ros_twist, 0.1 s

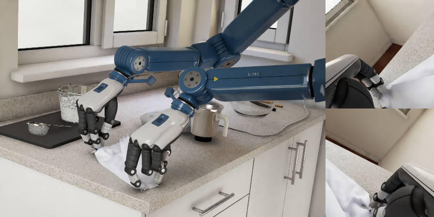R 534 -683 34, 0 0 -100, 97 -26 0, 0, tips 22 57 178, 34 73 179, 10 72 179, -15 61 80, -31 60 72. L 635 -414 22, -3 1 -100, -94 34 3, 32, tips 22 -40 177, 33 -92 178, 9 -93 178, -14 -57 94, -31 -56 84. Camera 1674 309 532, -81 -54 -24, -57 82 8

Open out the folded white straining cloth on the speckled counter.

right_twist: {linear: {x: 0.000, y: 0.000, z: 0.000}, angular: {x: 0.00, y: 0.00, z: 0.00}}
right_gripper: {position: 0.000}
right_thumb: {thumb_x: 0.002, thumb_y: -0.094, thumb_z: 0.018}
right_index: {index_x: 0.010, index_y: 0.070, index_z: 0.010}
right_middle: {middle_x: 0.000, middle_y: 0.080, middle_z: 0.010}
right_ring: {ring_x: 0.002, ring_y: -0.008, ring_z: 0.021}
right_little: {little_x: 0.001, little_y: -0.012, little_z: 0.029}
left_twist: {linear: {x: 0.000, y: 0.000, z: 0.000}, angular: {x: 0.00, y: 0.00, z: 0.00}}
left_gripper: {position: 0.033}
left_thumb: {thumb_x: 0.000, thumb_y: 0.000, thumb_z: 0.000}
left_index: {index_x: 0.000, index_y: 0.000, index_z: 0.000}
left_middle: {middle_x: 0.000, middle_y: 0.000, middle_z: 0.000}
left_ring: {ring_x: 0.000, ring_y: 0.000, ring_z: 0.000}
left_little: {little_x: 0.000, little_y: 0.000, little_z: 0.000}
